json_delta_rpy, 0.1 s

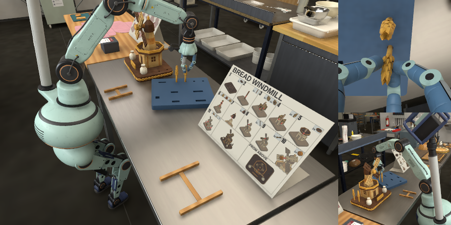R 461 -304 103, 0 1 -100, 95 32 0, 10, tips 0 -25 147, 7 2 148, -6 2 148. Base. Camera -423 -1042 690, 56 56 -61, 70 -71 0

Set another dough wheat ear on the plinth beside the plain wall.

{"arm": {"grip": 0.00}}
